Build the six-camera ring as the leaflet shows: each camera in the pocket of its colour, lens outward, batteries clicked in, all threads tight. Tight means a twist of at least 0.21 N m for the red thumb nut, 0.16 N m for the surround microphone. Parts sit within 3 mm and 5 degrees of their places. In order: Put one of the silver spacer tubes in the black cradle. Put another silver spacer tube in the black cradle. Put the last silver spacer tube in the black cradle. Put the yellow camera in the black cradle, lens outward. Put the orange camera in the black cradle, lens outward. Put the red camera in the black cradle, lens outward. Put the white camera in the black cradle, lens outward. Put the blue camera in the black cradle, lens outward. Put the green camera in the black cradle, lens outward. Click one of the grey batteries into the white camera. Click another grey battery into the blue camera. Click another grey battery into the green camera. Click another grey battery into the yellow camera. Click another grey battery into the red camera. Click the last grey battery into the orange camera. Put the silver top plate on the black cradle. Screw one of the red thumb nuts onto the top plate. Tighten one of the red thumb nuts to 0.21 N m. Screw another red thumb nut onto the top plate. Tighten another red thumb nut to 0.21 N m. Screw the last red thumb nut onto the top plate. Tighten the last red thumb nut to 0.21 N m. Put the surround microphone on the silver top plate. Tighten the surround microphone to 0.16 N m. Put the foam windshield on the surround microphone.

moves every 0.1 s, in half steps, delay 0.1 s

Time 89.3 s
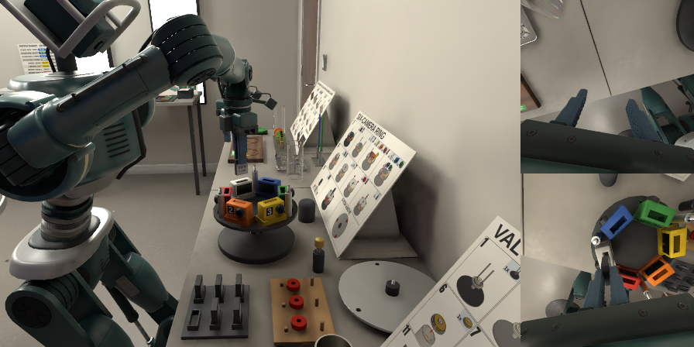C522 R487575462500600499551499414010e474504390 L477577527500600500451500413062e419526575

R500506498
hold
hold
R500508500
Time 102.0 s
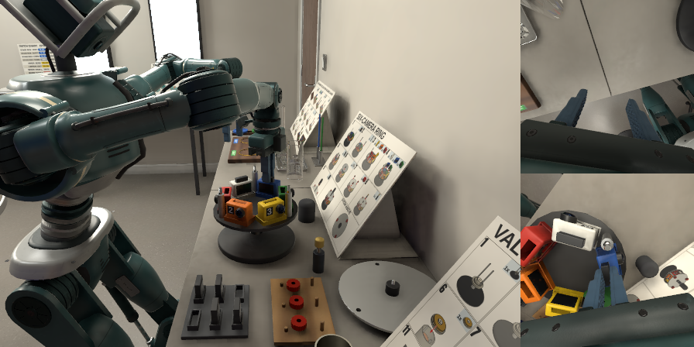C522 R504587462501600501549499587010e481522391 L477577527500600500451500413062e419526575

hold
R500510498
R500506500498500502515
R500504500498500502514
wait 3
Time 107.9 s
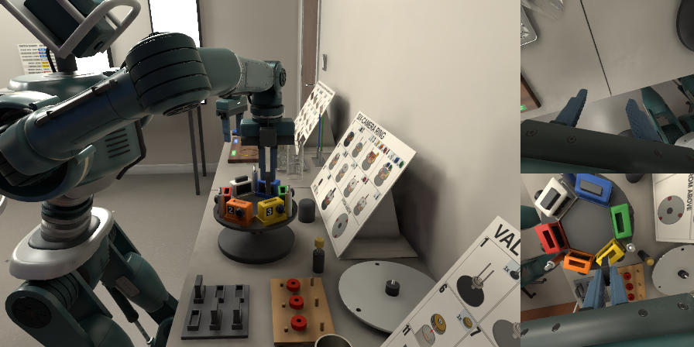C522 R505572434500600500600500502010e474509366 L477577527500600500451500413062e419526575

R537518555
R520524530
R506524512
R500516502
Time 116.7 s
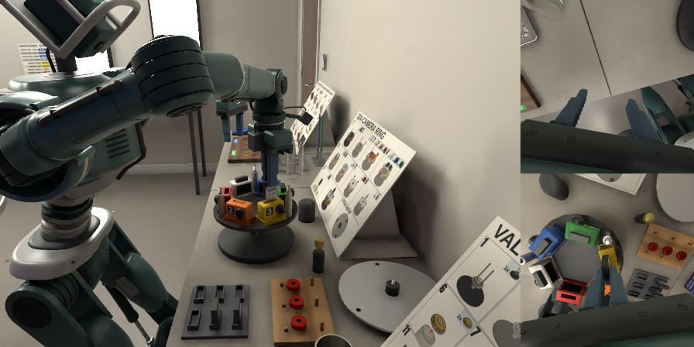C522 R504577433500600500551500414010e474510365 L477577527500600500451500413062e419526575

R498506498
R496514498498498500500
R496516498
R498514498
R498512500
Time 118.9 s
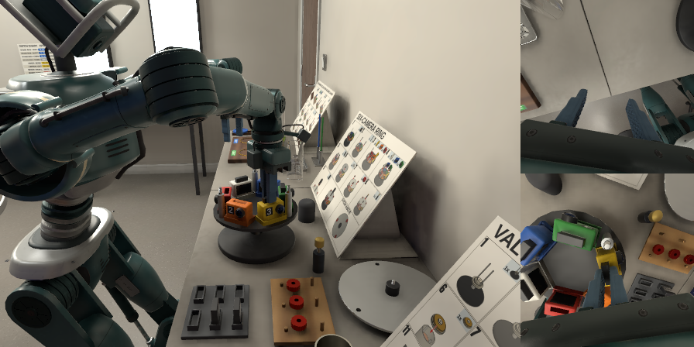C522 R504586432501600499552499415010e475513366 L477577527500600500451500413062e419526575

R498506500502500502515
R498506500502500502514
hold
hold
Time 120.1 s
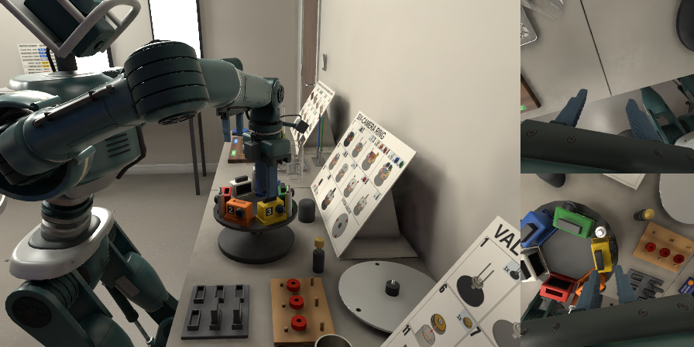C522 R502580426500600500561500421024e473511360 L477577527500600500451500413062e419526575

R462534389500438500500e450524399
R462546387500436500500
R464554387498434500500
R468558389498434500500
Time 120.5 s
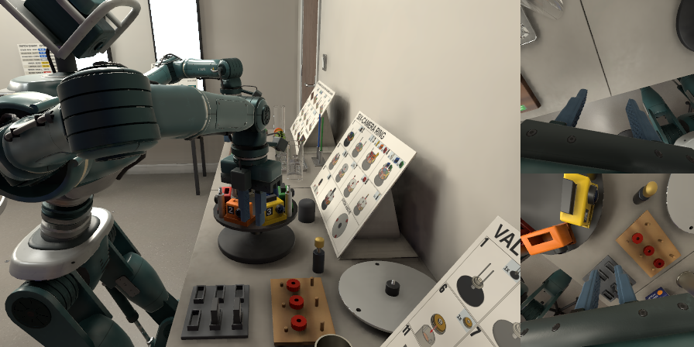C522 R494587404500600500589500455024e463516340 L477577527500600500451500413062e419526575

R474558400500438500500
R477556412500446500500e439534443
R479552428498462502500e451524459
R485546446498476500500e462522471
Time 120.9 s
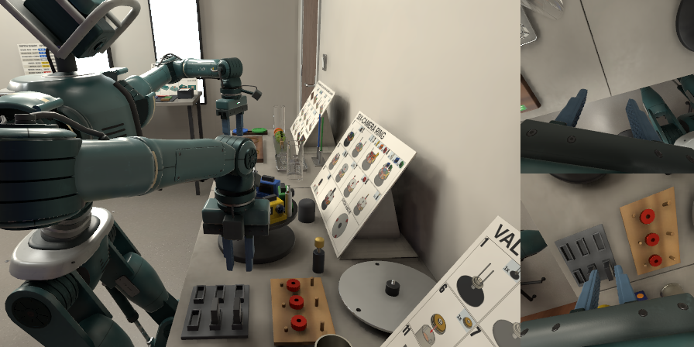C522 R489599384500600501600500495024e449525324 L477577527500600500451500413062e419526575

R491538466e478520484
R498528486500496500500e494514494
R500514496
R500506500
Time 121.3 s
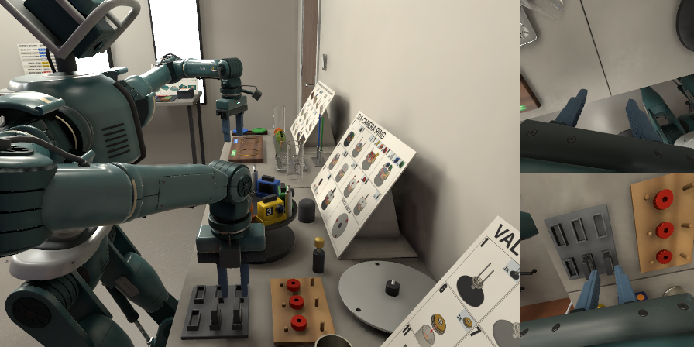C522 R487606378500600500600500502024e444529320 L477577527500600500451500413062e419526575

hold
hold
R504514502
R506528502
R504534500
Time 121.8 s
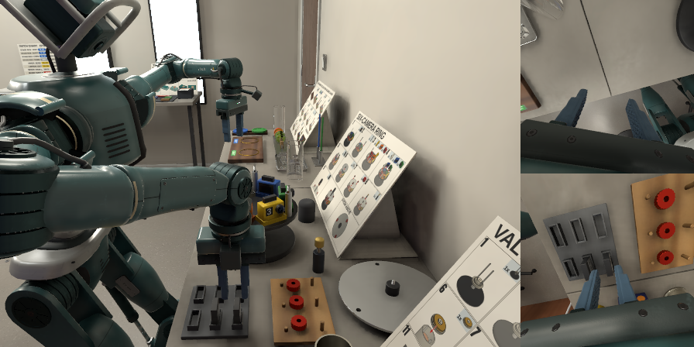C522 R487607378500600500600500502024e444530320 L477577527500600500451500413062e419526575

R502528498
R500518498
hold
hold
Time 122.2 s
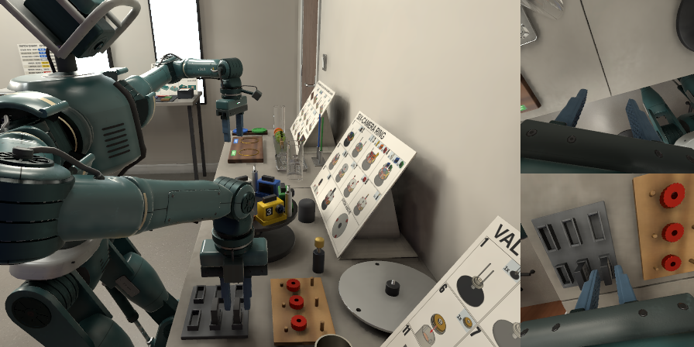C522 R488613377500600500600500502024e446532321 L477577527500600500451500413062e419526575

R500500500500500500476
hold
hold
hold
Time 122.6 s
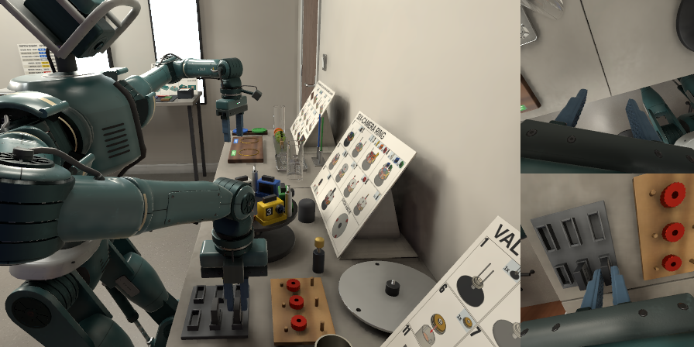C522 R488613377500600500600500502011e446532321 L477577527500600500451500413062e419526575

hold
hold
R500486498
R500470500
R500442504
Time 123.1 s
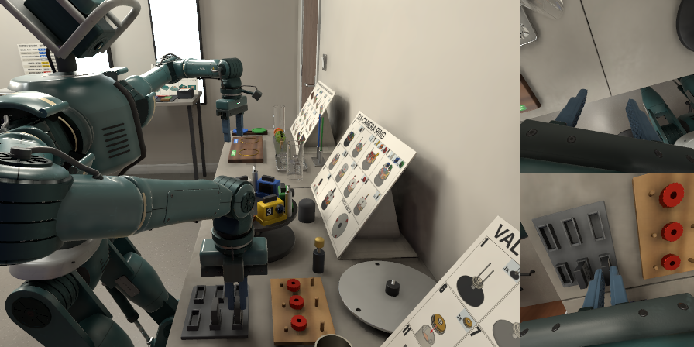C522 R488611377500600500600500502010e446532321 L477577527500600500451500413062e419526575

R498420514
R497404540e510458514
R495400568e533444535
R491410592
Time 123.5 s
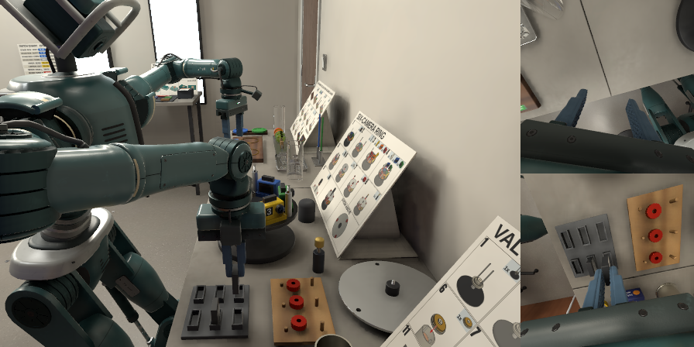C522 R487595383501600500600499502010e445526321 L477577527500600500451500413062e419526575

R486428604
R486442614
R486452618
R484454618e556452593
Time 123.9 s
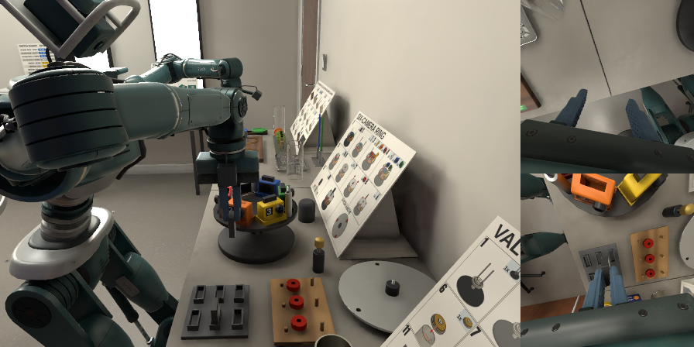C522 R485580405500600499600500502010e456515333 L477577527500600500451500413062e419526575

R484454616e546452595
R488454612e538458597
R490460610
R490476604
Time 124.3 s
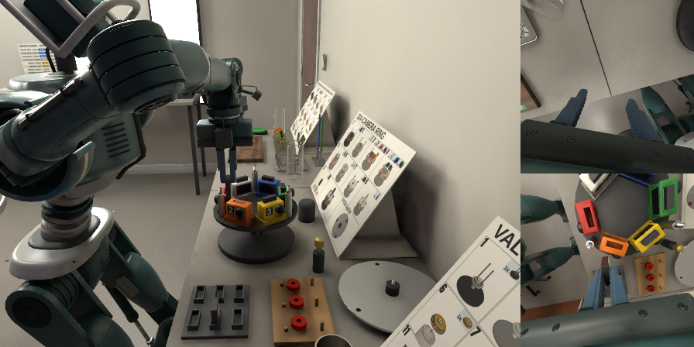C522 R482570429500600499600500502010e467506353 L477577527500600500451500413062e419526575

R486498594
R489524566
R491540540
R496540516
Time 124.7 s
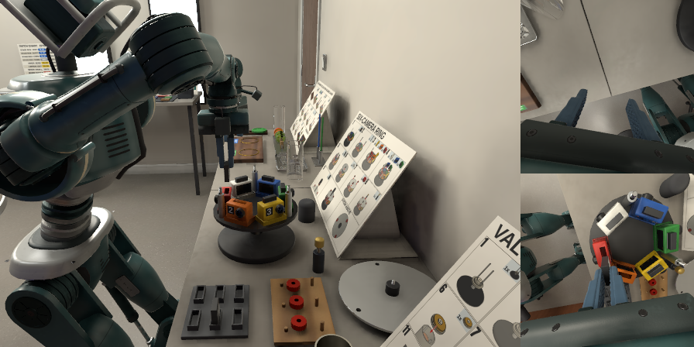C522 R479571446500600499600500502010e472503371 L477577528500600500451500413062e419526575

R498528504
R500516500
R500506498
hold
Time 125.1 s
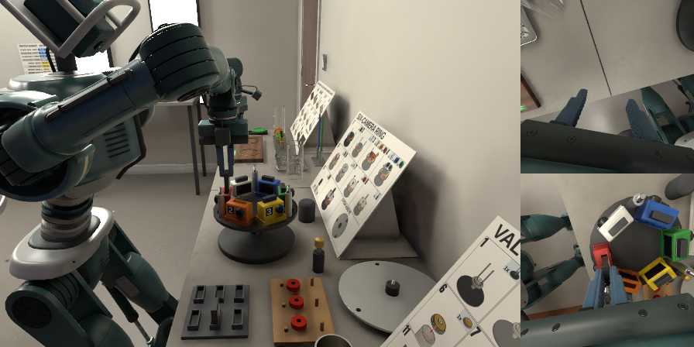C522 R479577447500600500600500502010e474506374 L477577527500600500451500413062e419526575

R500498500500502500500
R500500500
R500500500
hold
R498506500
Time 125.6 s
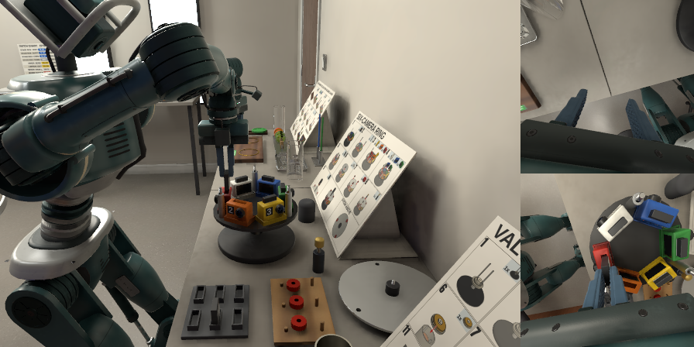C522 R479577447500600500600500502010e474506374 L477577527500600500451500413062e419526575

R494510502
R494514502
R498514500500498500500
R500514498e500500502
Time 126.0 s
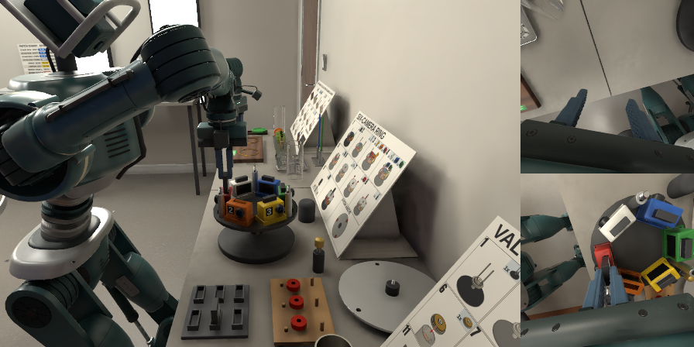C522 R478578447500600500600500501010e474507374 L477577527500600500451500413062e419526575

R500512498
R498508500
hold
hold
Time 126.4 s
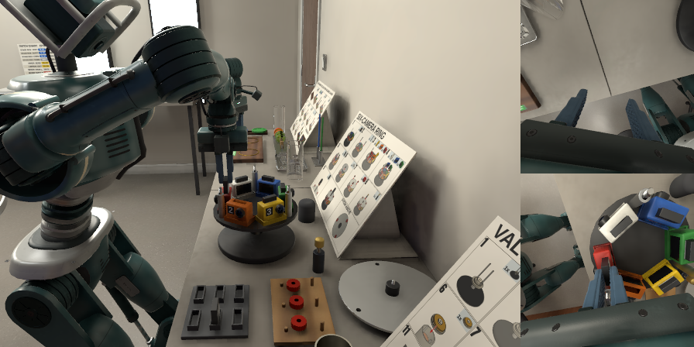C522 R478581447500600500600500502010e475507374 L477577527500600500451500413062e419526575

hold
R500512502
R500526502
R500532502
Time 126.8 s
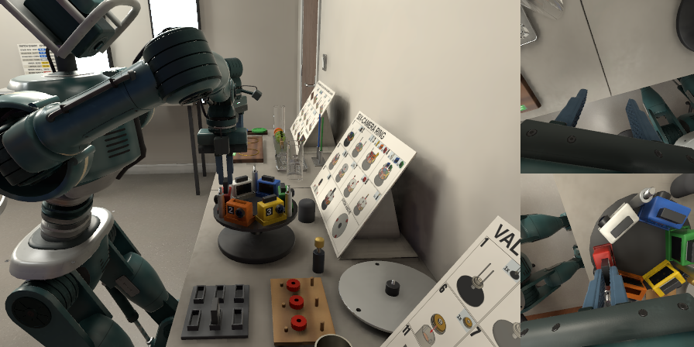C522 R478582447500600500600500502010e475507374 L477577527500600500451500413062e419526575

R498528500
R498526500
R500522500
R500516500
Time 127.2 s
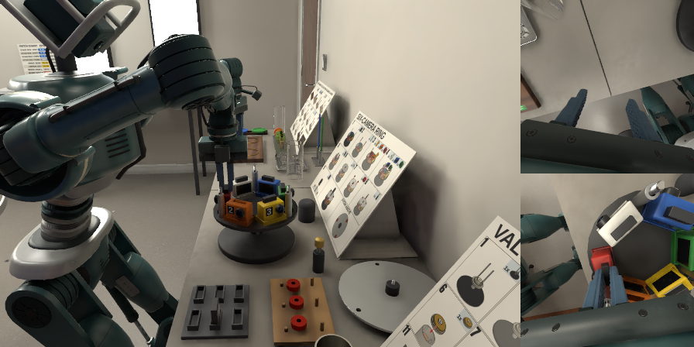C522 R478586447501600500600499502010e476510375 L477577527500600500451500413062e419526575

hold
hold
R498510500
R498506500500500500514
R498504500
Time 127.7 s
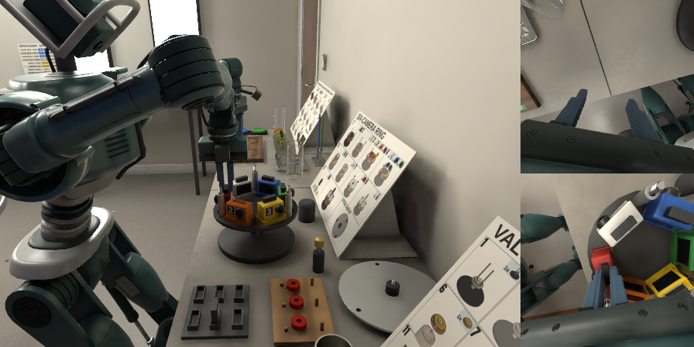C522 R478586447501600500600499502010e476510375 L477577527500600500451500413062e419526575

hold
R498504500500500502500
hold
hold
hold
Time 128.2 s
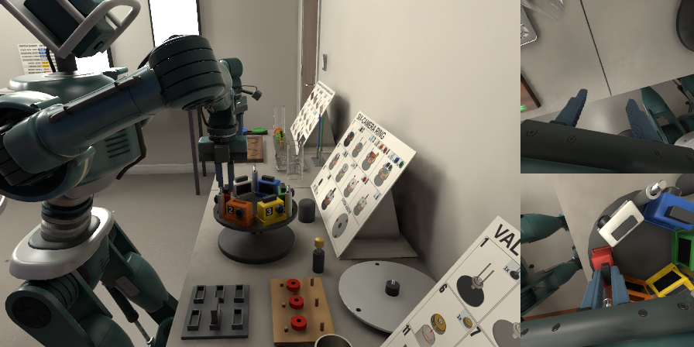C522 R478587447500600500600500502018e476510375 L477577527500600500451500413062e419526575

hold
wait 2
R500486502
R498468500
R500450484
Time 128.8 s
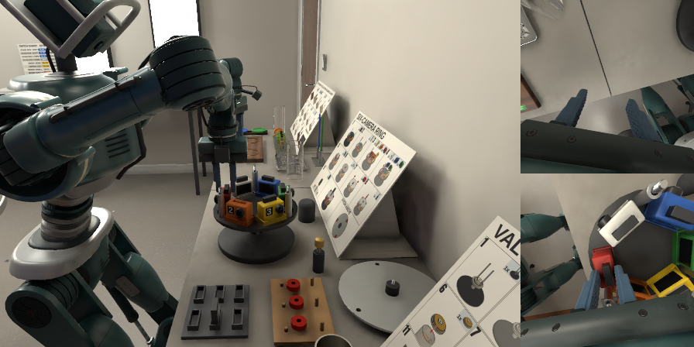C522 R478586447500600500600500502024e476510375 L477577527500600500451500413062e419526575

R501444464
R501462432
R502490404e468496405
R502520384
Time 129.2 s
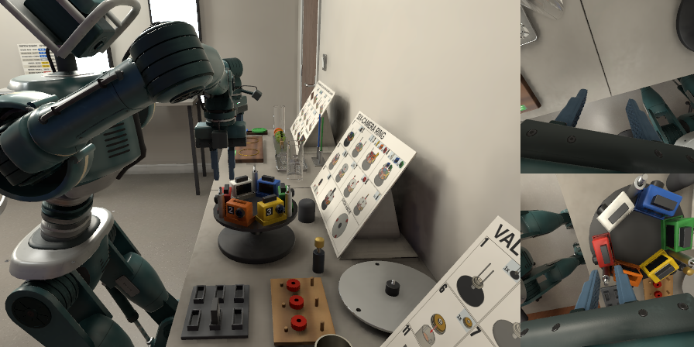C522 R478576440500600500600500502024e472506366 L477577528500600500451500413062e419526575

R502538378
R500552380
R502556386
R498558386e437544409
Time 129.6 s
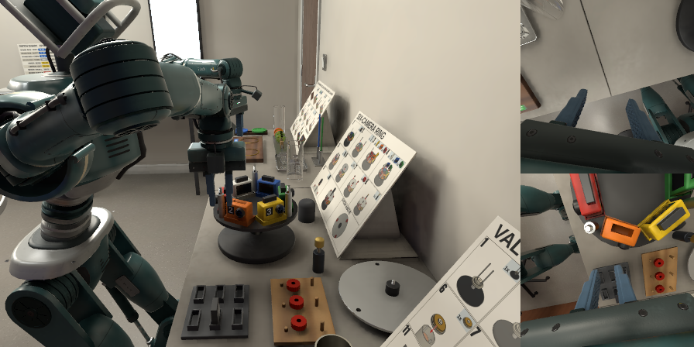C522 R478583415500600501600500502024e463512343 L477577527500600500451500413062e419526575

R494558382e423542411
R496558386
R502558396
R501554416
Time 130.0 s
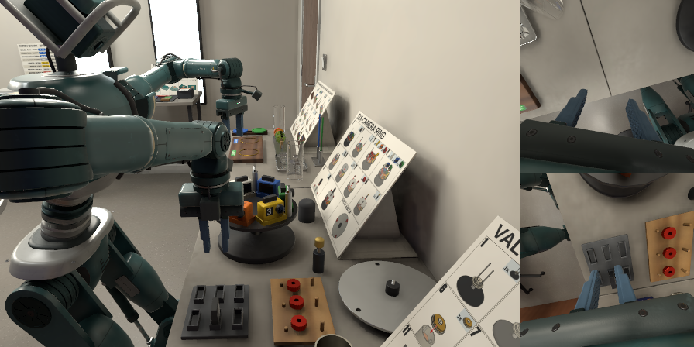C522 R478595392500600501600500502024e448522324 L477577527500600500451500413062e419526575

R499548438
R497538466
R498528488
hold
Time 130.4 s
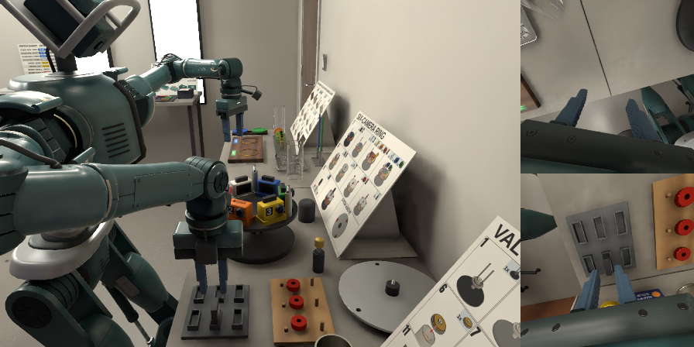C522 R478605378500600500600500502024e439529317 L477577527500600500451500413062e419526575

hold
hold
R500514498
R498530496
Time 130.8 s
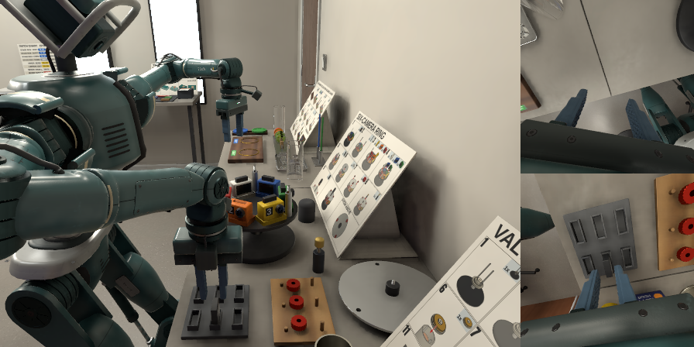C522 R478607378500600500600500502024e439530317 L477577527500600500451500413062e419526575

R498534498
R500528500e506520502
R502516502
hold
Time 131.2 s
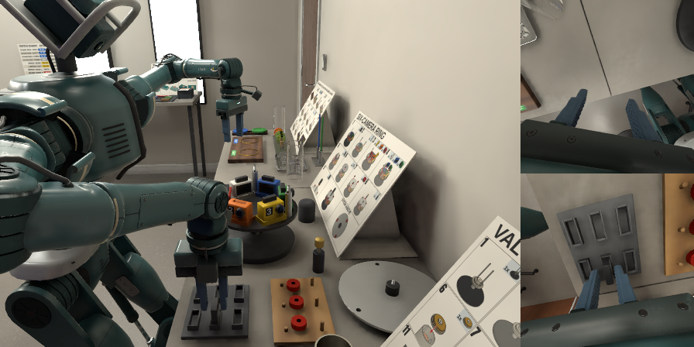C522 R477613377500600500600500502024e440532317 L477577527500600500451500413062e419526575

hold
R500500500500500500476
hold
hold
hold
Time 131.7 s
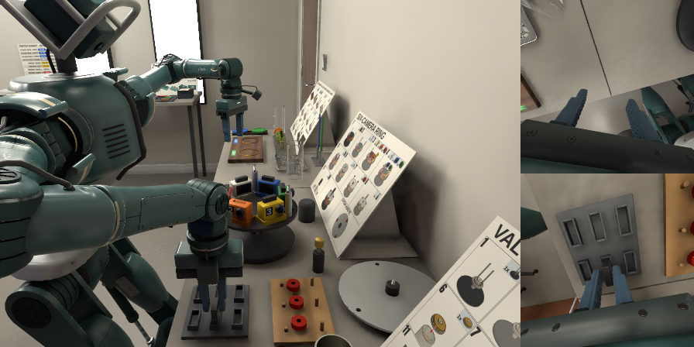C522 R477614378500600500600500502013e440533317 L477577527500600500451500413062e419526575

hold
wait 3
R500486498
R500466500500498500500
R502438512500488500500
